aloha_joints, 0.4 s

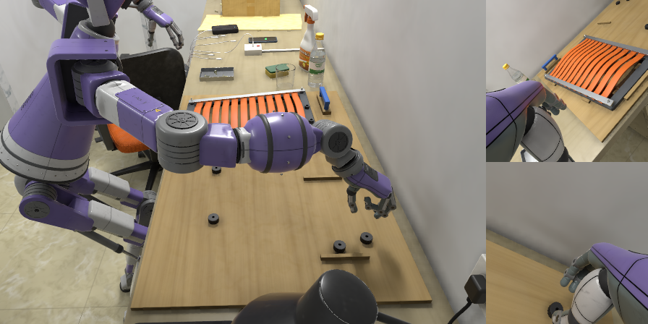R joints 114 67 -88 64 70 -52 34, 607 -551 865, -1 1 -100, 87 -49 -1, 35, tips 15 22 124, 23 72 125, 6 72 125, -10 40 66. L joints 98 127 -62 135 123 -53 -30, 297 362 984, 0 1 -100, -83 56 0, 96, tips 15 12 123, 21 -106 124, 4 -106 125, -13 -107 122. Torso joints 349. Base. Camera 167 -1054 1479, 23 76 -61, 95 -31 -3
[1.712, 2.224, -1.084, 2.355, 2.153, -0.919, -0.529, 1.00, 0.015, 0.012, 0.123, 0.021, -0.106, 0.124, 0.004, -0.106, 0.125, -0.013, -0.107, 0.122, 1.988, 1.176, -1.535, 1.121, 1.224, -0.905, 0.594, 0.37, 0.015, 0.022, 0.124, 0.023, 0.072, 0.125, 0.006, 0.072, 0.125, -0.010, 0.040, 0.066, 0.349, 0.000, 0.000, 0.000]

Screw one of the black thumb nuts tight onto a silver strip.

[1.712, 2.224, -1.084, 2.355, 2.153, -0.919, -0.529, 1.00, 0.015, 0.012, 0.123, 0.021, -0.106, 0.124, 0.004, -0.106, 0.125, -0.013, -0.107, 0.122, 1.901, 1.130, -1.533, 1.009, 1.212, -0.813, 0.618, 0.37, 0.015, 0.022, 0.124, 0.023, 0.071, 0.126, 0.006, 0.072, 0.125, -0.010, 0.040, 0.065, 0.349, 0.000, 0.000, 0.000]
